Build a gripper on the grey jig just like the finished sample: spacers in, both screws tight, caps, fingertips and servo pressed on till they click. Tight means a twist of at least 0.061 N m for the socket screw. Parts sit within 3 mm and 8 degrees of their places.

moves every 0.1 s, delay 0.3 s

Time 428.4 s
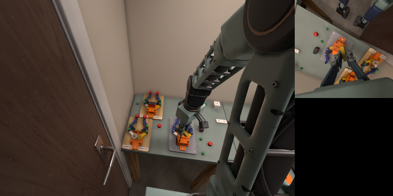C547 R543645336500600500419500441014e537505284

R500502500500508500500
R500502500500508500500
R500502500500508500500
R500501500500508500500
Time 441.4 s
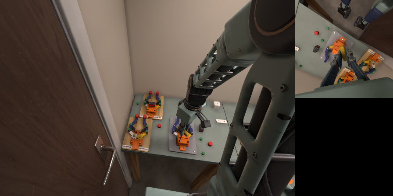C547 R543644336499600501429500430014e538504282

R500500500500456500500
R500500500500465500500
R500500500500484500500e498500500
hold
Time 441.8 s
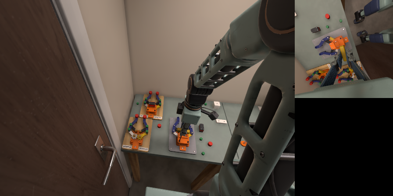C547 R543644336499600500478500402014e541504282

hold
hold
hold
hold
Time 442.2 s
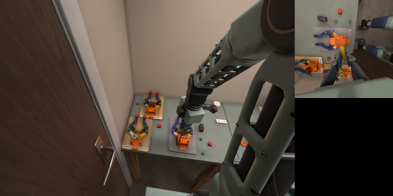C547 R543644336499600500518500402014e541504282

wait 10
R500501500
R500502501
R500502501
R500502501
R500502500
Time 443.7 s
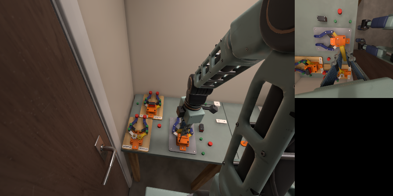C547 R543644336499600500517500402014e541504282

R500502500
R500502500
R500502500
R500502500
